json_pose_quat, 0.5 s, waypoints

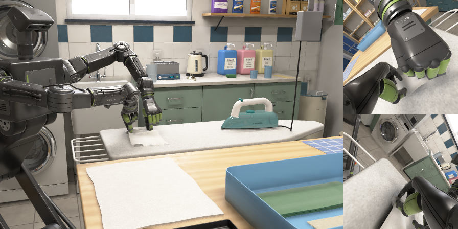R 403 216 13, 13 15 -98, -75 66 0, 0, tips 16 38 122, 17 56 123, 7 44 66, -10 40 59, -21 40 54. L 466 280 14, 2 -2 -100, -75 66 -3, 11, tips 16 -30 123, 15 -68 125, 7 -43 74, -10 -41 66, -21 -39 59. Camera 1248 -1046 462, -44 87 -24, 89 45 1
{"right": {"position": [0.403, 0.216, 0.013], "rotation": [0.093, -0.412, 0.905, 0.043], "gripper": 0.000, "thumb": [0.016, 0.038, 0.122], "index": [0.017, 0.056, 0.123], "middle": [0.007, 0.044, 0.066], "ring": [-0.010, 0.040, 0.059], "little": [-0.021, 0.040, 0.054]}, "left": {"position": [0.466, 0.280, 0.014], "rotation": [0.004, -0.413, 0.910, -0.013], "gripper": 0.011, "thumb": [0.016, -0.030, 0.123], "index": [0.015, -0.068, 0.125], "middle": [0.007, -0.043, 0.074], "ring": [-0.010, -0.041, 0.066], "little": [-0.021, -0.039, 0.059]}}

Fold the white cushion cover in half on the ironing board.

{"right": {"position": [0.403, 0.217, 0.012], "rotation": [0.093, -0.412, 0.905, 0.042], "gripper": 0.003, "thumb": [0.015, 0.034, 0.124], "index": [0.016, 0.059, 0.124], "middle": [0.007, 0.044, 0.068], "ring": [-0.010, 0.041, 0.060], "little": [-0.021, 0.041, 0.055]}, "left": {"position": [0.467, 0.280, 0.014], "rotation": [0.003, -0.413, 0.910, -0.014], "gripper": 0.027, "thumb": [0.014, -0.016, 0.126], "index": [0.015, -0.071, 0.126], "middle": [0.006, -0.043, 0.075], "ring": [-0.010, -0.040, 0.066], "little": [-0.021, -0.039, 0.060]}}
